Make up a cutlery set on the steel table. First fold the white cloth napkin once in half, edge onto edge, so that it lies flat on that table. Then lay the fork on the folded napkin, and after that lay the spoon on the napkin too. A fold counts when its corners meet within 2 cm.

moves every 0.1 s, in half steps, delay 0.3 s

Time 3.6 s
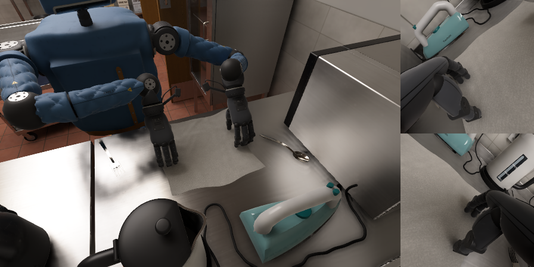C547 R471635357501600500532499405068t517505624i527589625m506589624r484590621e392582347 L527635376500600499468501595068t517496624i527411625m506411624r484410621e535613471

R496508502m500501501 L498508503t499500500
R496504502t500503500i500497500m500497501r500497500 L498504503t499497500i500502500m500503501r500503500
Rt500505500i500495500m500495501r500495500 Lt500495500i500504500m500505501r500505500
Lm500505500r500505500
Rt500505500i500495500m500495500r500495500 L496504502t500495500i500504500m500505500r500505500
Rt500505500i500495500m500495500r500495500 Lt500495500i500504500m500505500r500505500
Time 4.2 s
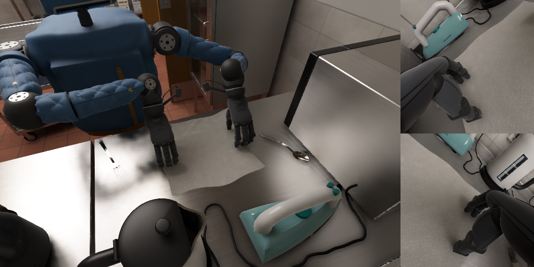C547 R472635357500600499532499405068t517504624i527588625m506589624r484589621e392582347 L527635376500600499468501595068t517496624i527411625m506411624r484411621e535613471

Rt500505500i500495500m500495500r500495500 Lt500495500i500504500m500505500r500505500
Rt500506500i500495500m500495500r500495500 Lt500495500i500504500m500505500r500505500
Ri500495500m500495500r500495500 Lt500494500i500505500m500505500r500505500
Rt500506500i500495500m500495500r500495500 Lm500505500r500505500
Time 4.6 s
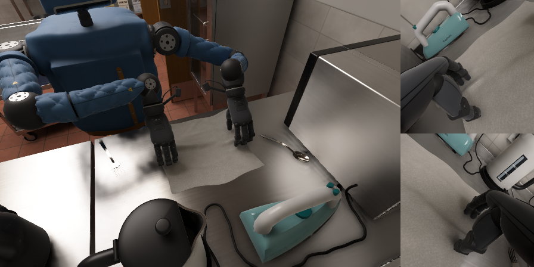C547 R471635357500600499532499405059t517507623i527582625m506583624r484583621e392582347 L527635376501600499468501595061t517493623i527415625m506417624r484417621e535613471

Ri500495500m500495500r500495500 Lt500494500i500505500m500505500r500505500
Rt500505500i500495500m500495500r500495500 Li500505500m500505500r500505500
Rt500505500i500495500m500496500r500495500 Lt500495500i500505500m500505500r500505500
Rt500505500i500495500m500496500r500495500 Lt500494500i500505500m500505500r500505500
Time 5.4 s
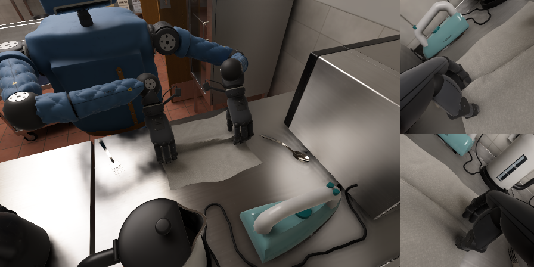C547 R471635357500600499532499405041t517515623i526572625m506572624r485571621e392582347 L527635376500600499468501595044t516487623i526424625m506429624r485429621e535613471

Rt500505500i500495500m500496500r500495500 Lt500494500i499506500m500505500r500505500
Rt500505500i500495500m500496500r500495500 Lt500494500i499506500m500505500r500505500
Rt500505500i500495500m500496500r500495500 Lt501494500i499506500m500505500r500505500
Rt500506500i500495500m500496500r500495500 Lt501493500i499506500m500505500r500505500
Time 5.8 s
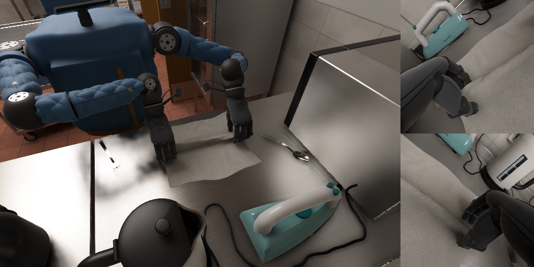C547 R472635357500600500532499405032t517518623i525566625m506567624r486565621e392582347 L527635376500600499468501595035t516483624i526430625m506435624r486435621e535613471

Rt500506500i500495500m500495500r500495500 Lt501493500i499506500m500505500r500505500
Rt500506500i500495500m500495500r500495500 Lt500493500i499506500m500505500r500505500
Rt501506500i500495500m500495500r500495500 Lt500492500i499506500m500505500r500505500
Rt501506500i499495500m500495500r500494500 Lt500492500i499506500m500505500r500505500
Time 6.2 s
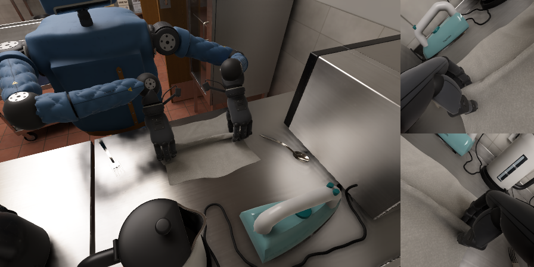C547 R472635357500600500532499405022t516523623i525561625m506562624r486559621e392582347 L527635376500600499468501595024t516479624i525437625m506441625r486441621e535613471

Rt501506500i499494500m500495500r501494500 Lt500491500i499507500m500505500r500505500
Rt500506500i499494500m500495500 Lt500491499i499507499m500505500r500505500
Rt500506500i499494499m500495500 Lt500490499i499507498m500504500
Rt500506500m500495500 Lt500490499
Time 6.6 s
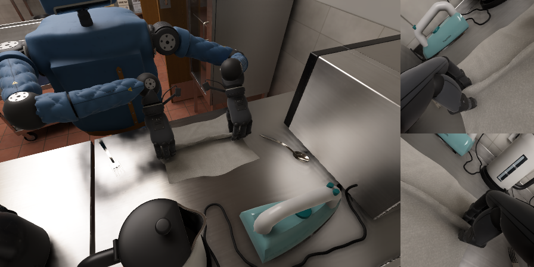C547 R471635357500600500532500405011t517528624i524555625m506556624r487552621e392582347 L527635376500600499468501595013t516474624i524444625m506447625r487447621e535613471

Rt500506500m500495500
Rt500507500m500497500 Lt500491499
Rt501510497i500495498m500498499 Lt501491499
Rt502522492i499487495m500494497 Lt501490499
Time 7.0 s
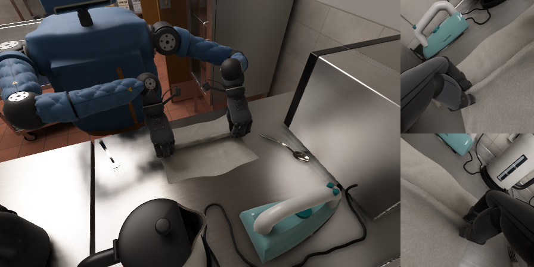C547 R471635357500600500532500405000t517533624i524549624m506550625r487548621e392582347 L527635376500600499468501595000t516468624i524452624m506452625r487452621e535613471

Rt504533485i498481491m500490495 Lt501493498i500500501m500501499
Rt505535484i498479490m500490494 Lt502481493i499508497m500505497
Lt504469487i499516493m500509495
Lt505463482i498520490m500510494
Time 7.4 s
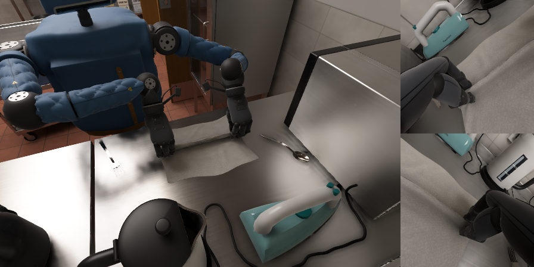C547 R471635357500600500532500405000t517535624i524550625m506548625r487548621e392582347 L527634376500600499468501595000t516465625i524450624m506452625r487452621e535613471

hold
hold
Lt505464483i498519491
hold
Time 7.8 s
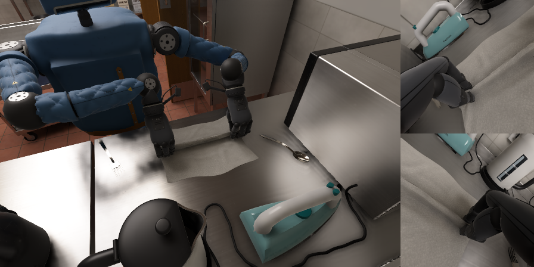C547 R471635357500600500532500405000t517536624i524549624m506547624r487548621e392582347 L527635376500600499468501595000t516464625i524451624m506453624r487452621e535613471

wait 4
R496490502 L498488503
R495472504502500501500 L495472507502500501500
R491454509 L494454508502500501500
R485448511502500501500 L488446511503500500500
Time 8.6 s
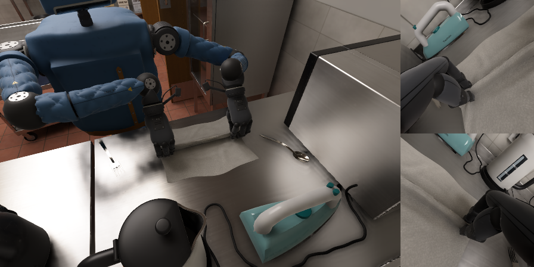C547 R471635357500600500532500405000t517536624i524549624m506547624r487548621e392582347 L527635376500600499468501595000t516463624i524449625m506452624r487452621e535613471

R478446511504502501500e488452496 L478444511504500501500
R468446507504502501500e480440493 L469446510
R460444509504500501500e471434492 L460446511504500501500
R453446511506500502500e467432494 L453448511506500502500
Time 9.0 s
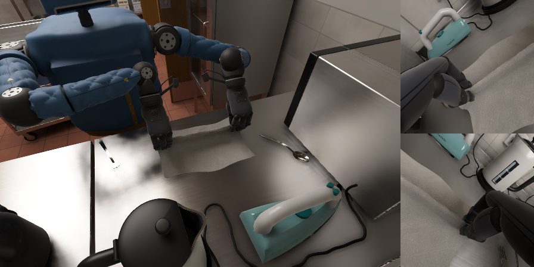C547 R470626359499600501532502405000t517537624i524549624m506547624r487548621e391578347 L526625377500600501468499595000t516462624i524449625m506452624r487452621e537609470

R450446509505500503500e462432495 L452444510506500502500
R450448509505500503500e461452493 L449446511506500502500e509476448
R449446511506500502500e461470490 L449446511506500502500e510460454
R449448511e461476490 L452448510e508460454
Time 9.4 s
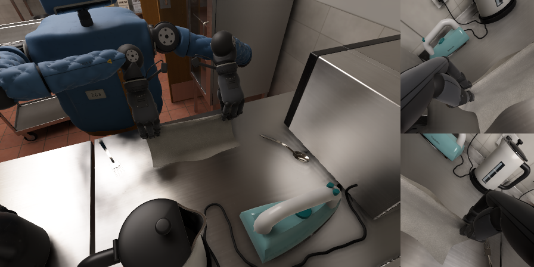C547 R461614361499600505532505405000t517537624i524549625m506547624r487548621e385564345 L517614379498600505468495595000t516462624i524449625m506452624r487452621e540604463

R455454508503500502500e463466496 L457454509503500502500e504468456
R465466508503500502500e469460503 L465464508503500502500e501474464
R481480506e481474503 L481478503e499484480
R492492501502500501500
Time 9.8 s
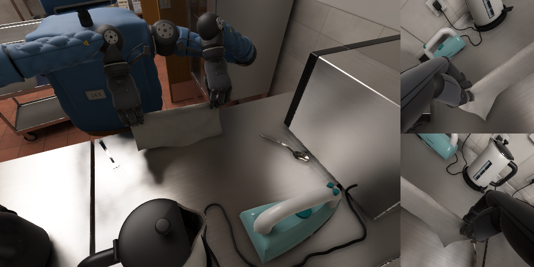C547 R451603362498600508532508406000t517537624i524549625m506547624r487548621e376555343 L507603381498600508468491594000t516462624i524449625m506452624r487452621e542597452

L499498502
hold
hold
hold
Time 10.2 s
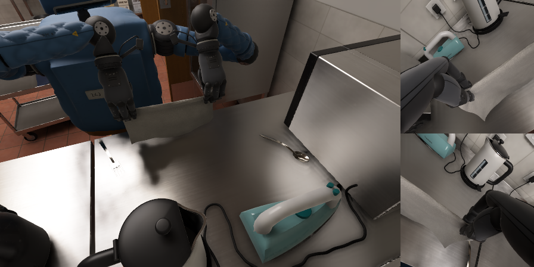C547 R447600363497599510532510406000t517537624i524549625m506547624r487548621e372549344 L503600382497599509468490594000t516462624i524449625m506452624r487452621e542593447

hold
hold
hold
hold
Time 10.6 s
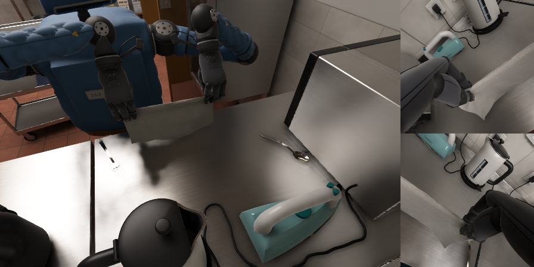C547 R447600363497599510532510406000t517537624i524549625m506547624r487548621e372549344 L503600382497599509468490594000t516462624i524449625m506452624r487452621e542593448

hold
hold
hold
hold
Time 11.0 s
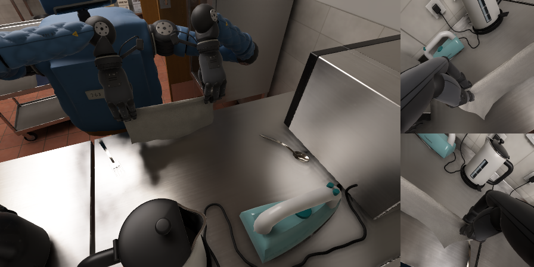C547 R447600363497599510532510406000t517537624i524549625m506547624r487548621e372549344 L503600382497599509468490594000t516462624i524449625m506452624r487452621e542593448

hold
hold
hold
hold
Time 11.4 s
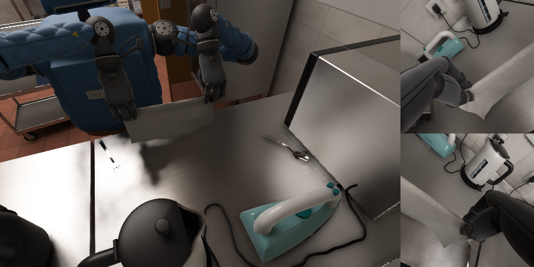C547 R447600363497599510532510406000t517537624i524549625m506547624r487548621e372549344 L503600382497599509468490594000t516462624i524449625m506452624r487452621e542593448

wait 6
R504504481503500500500 L505502479504500501500e500500486
R513510458506500502500 L511510456506500502500e497496473
R517524441508500503500 L516522443508500503500e497494473
R516534438508500503500 L518534439508500503500e495502472
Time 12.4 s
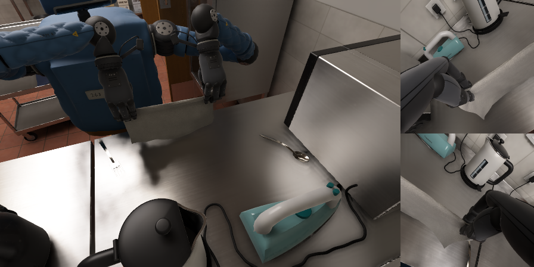C547 R448600363497599510532511406000t517537624i524549625m506547624r487548621e372549344 L504600382496599510468490594000t516462624i524449625m506452624r487452621e542593448

R516542443509500501500 L518542442508500503500e493514468
R516546445509500501500 L516546445509500501500
R514552449510500502500 L514550449509500501500
R513552450512500504500 L514554451510500502500
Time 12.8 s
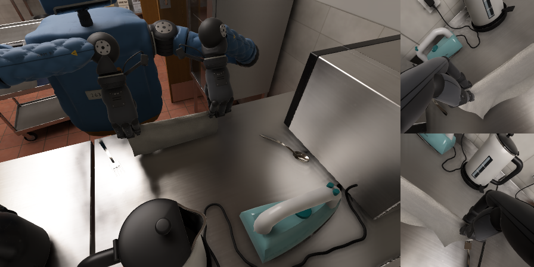C547 R452606350494599516531517407000t517537624i524549625m506547624r487548621e371555342 L508606369494598517468482593000t516462624i524449625m506452624r487452621e541592442

R513554453512500504500 L513554453512500504500
R512552455512500504500 L512552455511500505500
R511550459510500502500 L511548459509500504500
R510544465509500501500e518530503 L510544465510500502500
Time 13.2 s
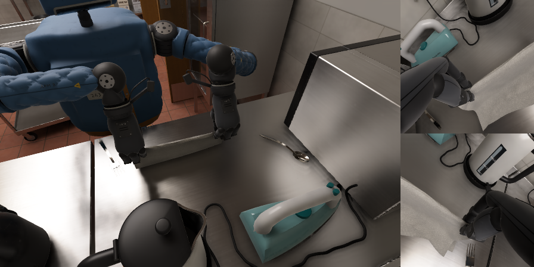C547 R456618339491596525531526409000t517537624i524550625m506547624r487548621e373564339 L512618358492596525469474591000t516462624i524449625m506452625r487452621e539597434

R508538471508500503500e518524505 L509538470509500501500
R506530475506500502500t505533484i498480490m500491495 L506530475506500502500
R503518485t503525489i499486494m500496497r500502500 L503516485t504474489i499514494m500505497r500497500
R500504490497500498500t501513496i500496498m500501499r500504500 L501502491497500498500t502486496i500504498m500500499r500496500
